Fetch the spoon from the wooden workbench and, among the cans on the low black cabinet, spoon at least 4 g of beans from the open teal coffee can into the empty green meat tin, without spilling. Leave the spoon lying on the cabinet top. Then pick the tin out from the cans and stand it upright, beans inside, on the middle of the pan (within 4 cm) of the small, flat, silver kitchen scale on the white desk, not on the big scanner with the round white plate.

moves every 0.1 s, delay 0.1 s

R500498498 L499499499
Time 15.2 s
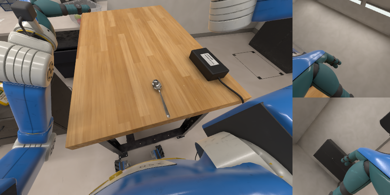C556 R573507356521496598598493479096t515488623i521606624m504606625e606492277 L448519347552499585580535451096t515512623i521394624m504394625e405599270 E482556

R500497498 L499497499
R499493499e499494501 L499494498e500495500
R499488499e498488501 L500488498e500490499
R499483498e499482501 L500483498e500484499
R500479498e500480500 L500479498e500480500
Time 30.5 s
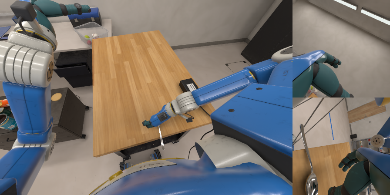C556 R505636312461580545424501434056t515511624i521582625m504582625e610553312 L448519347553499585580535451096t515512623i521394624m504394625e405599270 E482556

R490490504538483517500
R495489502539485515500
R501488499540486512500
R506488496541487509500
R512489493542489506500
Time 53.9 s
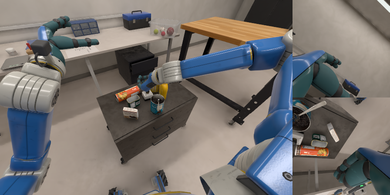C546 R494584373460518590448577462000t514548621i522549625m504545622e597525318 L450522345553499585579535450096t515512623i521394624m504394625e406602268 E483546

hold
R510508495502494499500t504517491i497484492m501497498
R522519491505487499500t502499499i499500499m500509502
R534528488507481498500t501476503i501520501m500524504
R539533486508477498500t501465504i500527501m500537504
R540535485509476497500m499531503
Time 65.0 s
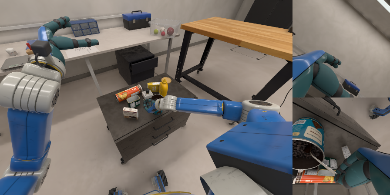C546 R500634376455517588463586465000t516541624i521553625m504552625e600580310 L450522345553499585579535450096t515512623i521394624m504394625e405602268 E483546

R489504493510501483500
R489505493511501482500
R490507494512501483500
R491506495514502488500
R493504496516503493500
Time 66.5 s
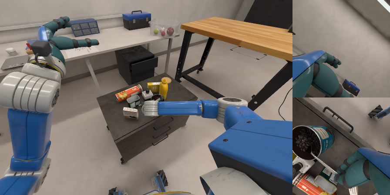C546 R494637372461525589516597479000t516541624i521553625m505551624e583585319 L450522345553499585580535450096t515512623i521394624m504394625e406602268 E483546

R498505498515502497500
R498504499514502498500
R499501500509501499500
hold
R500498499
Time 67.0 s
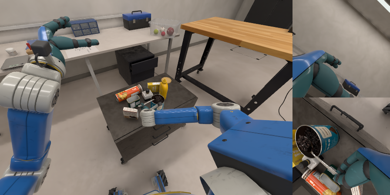C546 R493639372464510593518598496000t516541624i521553625m506551624e580590317 L450522345553499585579535450096t515512623i521394624m504394625e406602268 E483546

hold
hold
hold
hold
Rm499493497
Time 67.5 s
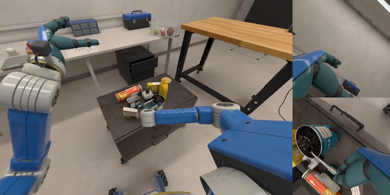C546 R493639372464510593518598496000t516541624i521553625m506551624e580591317 L450522345553499585579535450096t515512623i521394624m504394625e406602268 E483546

hold
R499495500501500498500
R497492501502500497500
R493491501502501496500
R490491502502502496500
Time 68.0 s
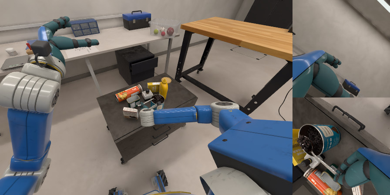C546 R492637372464510593521598498000t516541624i521553625m504551625e579590318 L450522345553499585579535450096t515512623i521394624m504394625e406602268 E483546

R483492504501502496500
R477494507501502497500
R472495508
R470496509501502499500
R468496509500503500500
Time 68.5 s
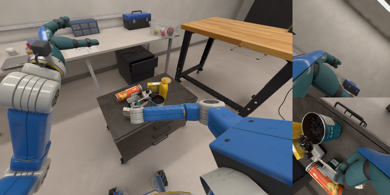C546 R480635376468510594526597499000t516541624i521553625m504551625e564591322 L450522345553499585580535450096t515512623i521394624m504394625e406602268 E483546

R466497509500503500500
R465498510500503501500
R466499511500502501500
R467499510499502501500
R470499509499502501500
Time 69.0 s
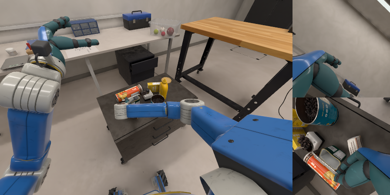C546 R463635382473510596525597497000t516541624i521553625m504551625e545592323 L450522345553499585580535450096t515512623i521394624m504394625e406602268 E483546

R471501508499502502500
R474503507499501503500
R476504506499500503500t502527487i498478489
R479504506499500503500
R484506504499501502500
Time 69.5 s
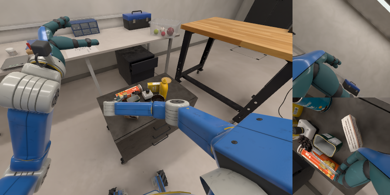C546 R450637386474511596521598495000t516541624i521553625m504551625e532591321 L450522345553499585580535450096t515512623i521394624m504394625e406602268 E483546

R488507502499500502500
R493508501499500503500
R496509500499500503500
R498508500499500502500
R499506499
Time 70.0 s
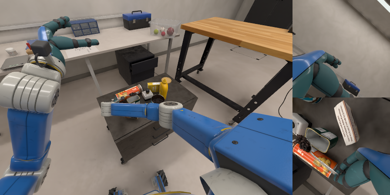C546 R445642387475512596516598492000t516541624i522553625m504551625e525591319 L450522345553499585580535450096t515512623i521394624m504394625e406602268 E483546

R500502499500500501500
hold
hold
hold
hold
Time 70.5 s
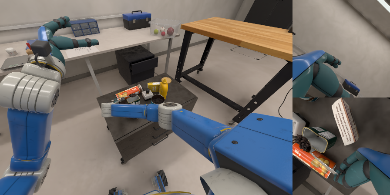C546 R445643387474511596515599492000t516541624i522553625m504551625e525592318 L450522345553499585580535450096t515512623i521394624m504394625e406602268 E483546

hold
hold
hold
R501499500498499502500
R501500500497499505500
R502500500496500507500
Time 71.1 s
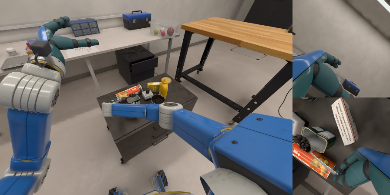C546 R445643387473513595512599490000t516541624i522553625m504551625e526592318 L450522345553499585580535450096t515512623i521394624m504394625e406602268 E483546

R501500499495500508500
R502499500495500509500
R502497500495499510500
R503495501495499510500
R504494501496500510500
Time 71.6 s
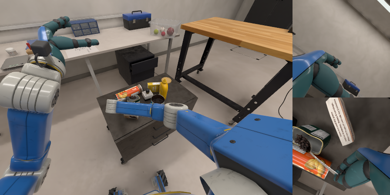C546 R445644387471517594497598482000t516541624i522553625m504551625e531593319 L450522345553499585580535450096t515512623i521394624m504394625e406602268 E483546

R504492501496500511500
R505491501496500511500
R506490502495500511500
R506489502495500511500
R507489502496500511500e515504499
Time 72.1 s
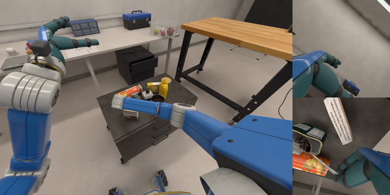C546 R447640388468519593479594474000t516541624i522553625m504551625e539595320 L450522345553499585579535450096t515512623i521394624m504394625e406602268 E483546

R507489502496500510500e515505498
R507488502495500511500
R508488503495500512500
R509488504495500513500
R510487504495500513500
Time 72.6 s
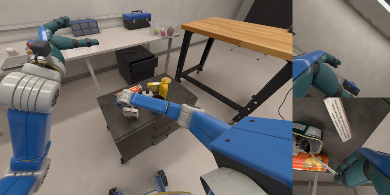C546 R451634390464520591458584465000t516541624i522553625m504551625e550597320 L450522345553499585579535450096t515512623i521394624m504394625e406602268 E483546

R510488503494500513500
R511488504494499514500
R512489504494499514500
R513488505494500515500t501527487i497478488
R514487505493500516500
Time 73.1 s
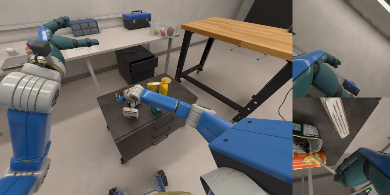C546 R456629392458520589439566456000t516541624i522552625m504551625e560597319 L450522345553499585579535450096t515512623i521394624m504394625e406602268 E483546

R516488506492500518500
R517488506492500518500
R517489507493500518500
R515492506494500516500e514499496
R513494505495500513500
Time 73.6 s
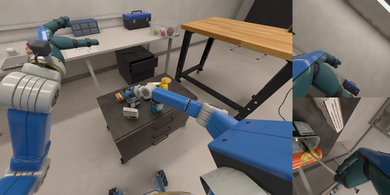C546 R464624396452518586423538449000t516541624i521552625m504552625e570595318 L450522345553499585579535450096t515512623i521394624m504394625e406602268 E483546

R508496502497500508500
hold
hold
R499498499
hold
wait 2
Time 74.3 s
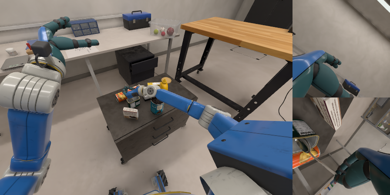C546 R466624397451517586420531448000t516541624i521552625m504552625e571596317 L450522345553499585579535450096t515512623i521394624m504394625e406602268 E483546

R499498498
hold
hold
hold
R500488499
R500477499
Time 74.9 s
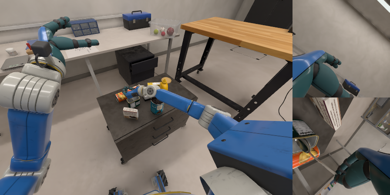C546 R466624396451517586420531448000t516541624i521552625m504552625e571596317 L450522345553499585579535450096t515512623i521394624m504394625e406602268 E483546

R499467498500499498500
R498465495500498496500
R496469489500494490500
R494481482499490483500
R492493474499486475500
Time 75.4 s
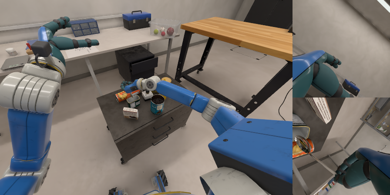C546 R465609394448522583427539444000t516541624i521552625m504552625e574585323 L450522345553499585579535450096t515512623i521394624m504394625e406602268 E483546

R492503468498483470500
R493510464498482468500
R495514462498482468500
R497518459498482468500
R500521459498482468500
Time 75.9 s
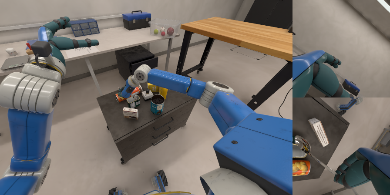C546 R462615376446553566475564428000t516541624i521552625m504552625e564571331 L450522345553499585580535450096t515512623i521394624m504394625e406602268 E483546

R504526458498482468500
R507530457498482468500
R511536457498482469500
R513540460498483471500
R512544467499487476500e468508497
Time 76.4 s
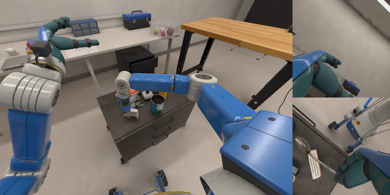C546 R466632354465580549534560428000t516541624i521552625m504552625e549569334 L450522345553499585580535450096t515512623i521394624m504394625e406602268 E483546

R508543477500491482500
R504542488500495488500
R501541495500498492500
R500538500500499494500
R499534501500500496500
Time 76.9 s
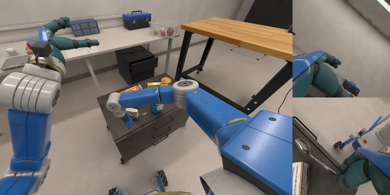C546 R469652347480587546556548432000t516541624i521552625m504552625e539575331 L450522345553499585580535450096t515512623i521394624m504394625e406602268 E483546

R499527500500500497500
R499521500
R499513501
R500507501
R500502500
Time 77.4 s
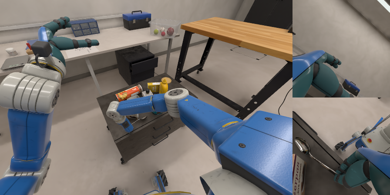C546 R469666347484588545558545432000t516541624i521552625m504552625e532582327 L450522345553499585580535450096t515512623i521394624m504394625e406602268 E483546

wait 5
R501499500
hold
hold
R501498500
hold
Rt500520491i499483492m501494497
R500498500t500507498i500494498m500498499
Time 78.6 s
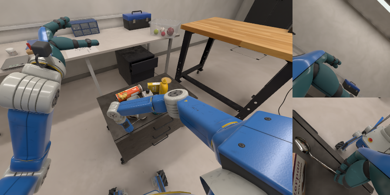C546 R469667348484588545558546433000t516541624i521552625m504552625e532582326 L450522345553499585580535450096t515512623i521394624m504394625e406602268 E483546

R500497501t500499500i500501500m500501500
R499496502t500497500i501503500m500503500
R499493502t500495500i500505500m500505500
R499485500t500483500i500518501m500518500
R501476499t500482500i500517499m500516500
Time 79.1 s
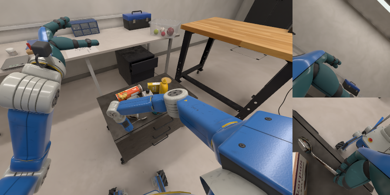C546 R469665349484588545558545433005t515536624i520557625m504556625e532581327 L450522345553499585580535450096t515512623i521394624m504394625e406602268 E483546

R505466498501500500500t500489500i501512499
R511459498502500501500t500497500i501503499
R519453499503500502500i500499500
R525452500504500502500e536473513
R526458500504500502500e533474510
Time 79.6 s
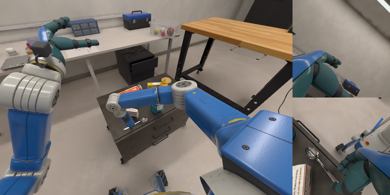C546 R474646348482586549557549434032t515523624i521571625m504570625e544570333 L450522345553499584579535450096t515512623i521394624m504394625e406602268 E483546

R522466499504500502500
R513480500
R505492500
hold
hold
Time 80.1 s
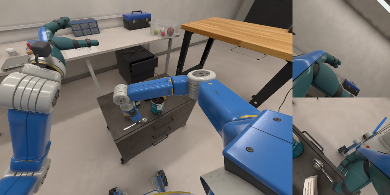C546 R481635348480583552556553437032t515524624i521570625m504570625e552564335 L450522345553499585579535450096t515512623i521394624m504394625e406602268 E483546

hold
hold
R509488502497506506500 Lt500495501i500505501m500506500
R518476505494512512500 L501501500i500506501m500501500
R528466508491517518500 L504511505497501501500t500485504i500510503m500507501
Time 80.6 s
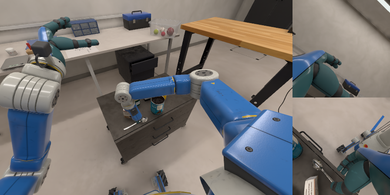C546 R485630349478583551547554430032t515524624i521570625m504570625e560563334 L450523345553499585580535450095t515508624i521399625m504397625e406602268 E483546

R532461509490520521500 L506525512494502503500t500494500i500505500m500505500
R535459510489521522500 L507538518492503504500t500496500i500504500m500504500e496509486
R535458510489522522500 L508547522490503504500i500500499m500504500e496509485
R534458510489522522500 L509551524489503505500t499500500m500501500e498508487
R533458509489522523500 L509551524489503505500t500487501i500507501m500506500e499506490
